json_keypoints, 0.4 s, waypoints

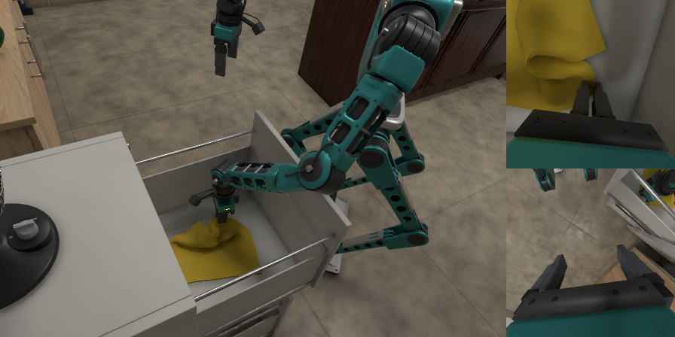R 468 62 750, 0 0 -100, 0 100 0, 94. L 368 337 385, 0 1 -100, 56 -83 0, 12. Camera 195 942 1326, 11 -66 -74, -95 -28 11
{"right": {"points": [468.5, 62.3, 870.3, 468.4, 5.4, 750.2, 468.4, 119.4, 750.3]}, "left": {"points": [368.2, 336.1, 504.6, 377.4, 323.6, 384.5, 359.2, 350.2, 384.7]}}

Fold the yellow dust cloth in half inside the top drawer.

{"right": {"points": [468.7, 62.5, 870.1, 468.5, 5.5, 750.1, 468.6, 119.5, 750.1]}, "left": {"points": [367.5, 336.9, 502.7, 375.6, 324.7, 382.7, 359.6, 348.0, 382.6]}}
